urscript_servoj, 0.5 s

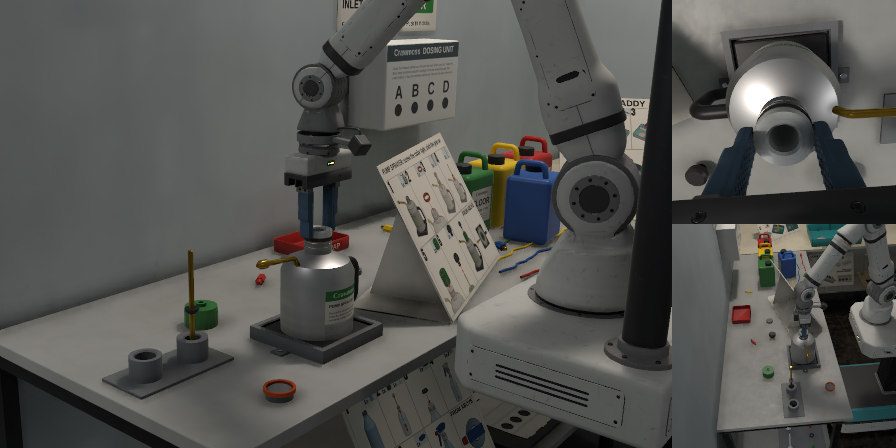R joints -19 16 123 0 42 19, 456 137 949, 0 0 -100, 0 100 0, 44. Torso joints 480. Base. Camera -383 1139 1309, 60 -75 -26, -78 -63 2
servoj([-0.3332, 0.2774, 2.1401, -0.0038, 0.7250, 0.3354])
rq_move(152)
set_torso([0.480])
set_base([0.000, 0.000, 0.0000])

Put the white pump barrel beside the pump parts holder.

servoj([-0.3314, 0.2104, 2.0962, -0.0033, 0.8362, 0.3329])
rq_move(175)
